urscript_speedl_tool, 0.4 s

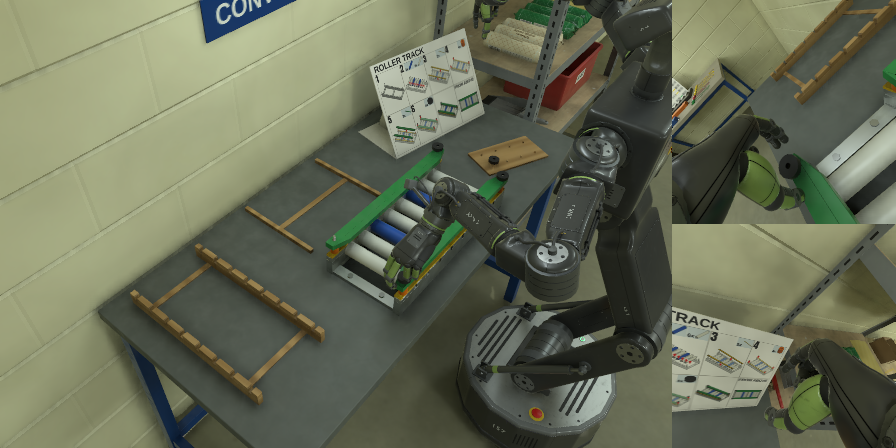R 437 804 1671, 0 100 0, -19 0 98, 34, tips 15 13 124, 15 81 126, 6 44 74, -10 40 66, -21 39 60. L 159 1022 886, 0 100 0, 76 0 64, 64, tips 15 -7 125, 23 -86 125, 7 -86 125, -10 -40 66, -21 -39 60. Base. Camera 1156, 0 70 72, 100 0 0

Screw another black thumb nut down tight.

speedl(in_tool([-0.002, -0.003, -0.002, 0.00, 0.00, 0.00]), a=5) # right
rq_move(164) # right
set_thumb([0.000, 0.000, 0.000]) # right
set_index([0.000, 0.000, 0.000]) # right
set_middle([0.000, 0.000, 0.000]) # right
set_ring([0.000, 0.000, 0.000]) # right
set_little([0.000, 0.000, 0.000]) # right
speedl(in_tool([-0.005, 0.002, 0.007, 0.00, 0.01, -0.01]), a=5) # left
rq_move(86) # left
set_thumb([0.000, 0.000, 0.000]) # left
set_index([0.000, 0.000, 0.000]) # left
set_middle([0.000, 0.000, 0.000]) # left
set_ring([0.000, 0.000, 0.000]) # left
set_little([0.000, 0.000, 0.000]) # left
set_base([0.000, 0.000, 0.000])
